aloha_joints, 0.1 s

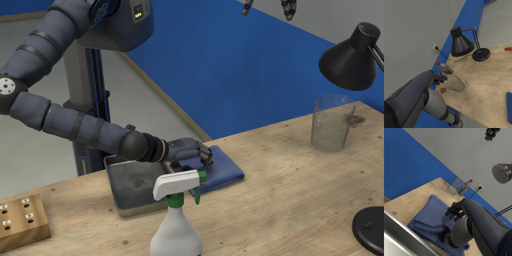R joints -27 63 -5 107 128 -24 -85, 402 -303 934, 30 31 -90, 63 65 43, 42, tips 15 19 124, 21 75 125, 4 75 125, -12 74 121, -28 77 109. L joints 108 5 -81 87 -110 96 -100, 530 -84 1312, 0 0 -100, -100 0 0, 96, tips 15 12 123, 21 -106 124, 4 -106 125, -13 -107 122, -28 -104 102. Torso joints 838. Camera 710 -1238 1640, -28 82 -51, 95 32 0
[1.877, 0.080, -1.409, 1.522, -1.917, 1.681, -1.746, 1.00, 0.015, 0.012, 0.123, 0.021, -0.106, 0.124, 0.004, -0.106, 0.125, -0.013, -0.107, 0.122, -0.028, -0.104, 0.102, -0.479, 1.107, -0.092, 1.874, 2.227, -0.426, -1.485, 0.43, 0.015, 0.019, 0.124, 0.021, 0.075, 0.125, 0.004, 0.075, 0.125, -0.012, 0.074, 0.121, -0.028, 0.077, 0.109, 0.838]

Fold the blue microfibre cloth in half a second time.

[1.877, 0.080, -1.409, 1.523, -1.917, 1.681, -1.745, 1.00, 0.015, 0.012, 0.123, 0.021, -0.106, 0.124, 0.004, -0.106, 0.125, -0.013, -0.107, 0.122, -0.028, -0.104, 0.102, -0.480, 1.107, -0.091, 1.875, 2.227, -0.426, -1.485, 0.43, 0.015, 0.020, 0.124, 0.021, 0.073, 0.125, 0.004, 0.073, 0.125, -0.012, 0.073, 0.121, -0.028, 0.075, 0.109, 0.838]
